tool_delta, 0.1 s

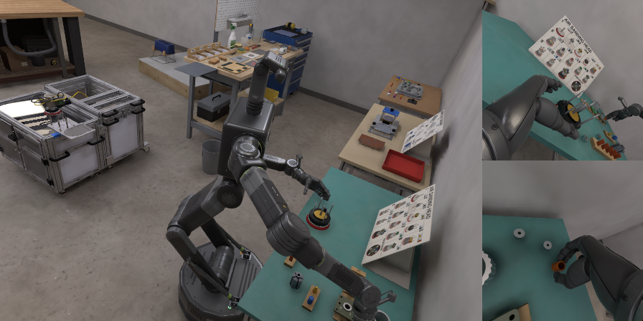R 520 990 461, -2 99 10, 24 10 -96, 26, tips 15 25 124, 23 66 125, 6 67 125, -10 40 66, -21 39 59. L 510 936 1157, -2 9 -100, -100 0 2, 96, tips 15 12 123, 21 -106 124, 4 -106 125, -13 -107 122, -28 -104 102. Base. Camera 1840, 8 56 82, 99 -14 0

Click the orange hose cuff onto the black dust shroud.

R500500500500500500492t500504500i500495500m500495500r500500500l500500500 L500500500500500500500 B500500500
